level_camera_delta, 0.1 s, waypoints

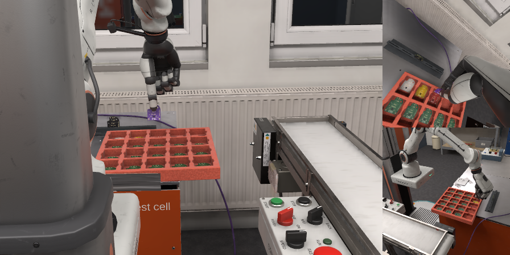R -114 340 1253, 1 96 -29, 4 29 96, 0, tips 22 56 177, 24 75 179, 9 62 97, -14 58 86, -30 57 79. Base. Camera 1190, 0 31 95, 100 2 0

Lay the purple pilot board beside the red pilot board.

R554515481489503499501t501504499i501496499m499500501r500500500l501500501 B500500500
